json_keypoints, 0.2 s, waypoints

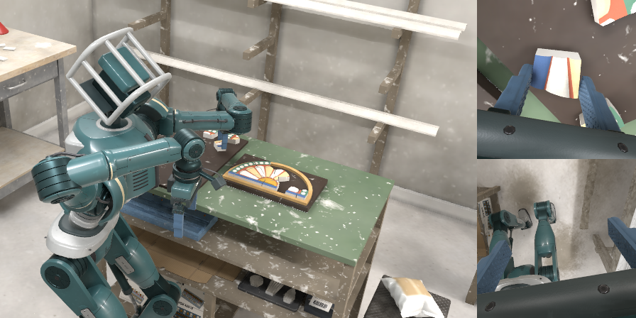R 321 -264 1137, 0 0 -100, 0 -100 0, 110. L 229 629 874, 0 0 -100, -45 89 0, 52. Base. Camera 606 -1356 1965, -13 86 -50, 98 20 8
{"right": {"points": [321.3, -264.3, 1257.1, 321.4, -199.2, 1137.2, 321.4, -329.2, 1137.1]}, "left": {"points": [229.1, 629.2, 994.5, 212.9, 661.4, 874.4, 245.8, 596.9, 874.5]}, "base": [0.0, 0.0, 0.000]}

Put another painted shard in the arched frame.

{"right": {"points": [321.3, -264.6, 1257.0, 321.4, -199.5, 1137.1, 321.4, -329.5, 1136.9]}, "left": {"points": [248.9, 614.5, 1024.5, 236.3, 643.3, 904.4, 262.0, 585.5, 904.5]}, "base": [0.0, -0.2, 0.000]}
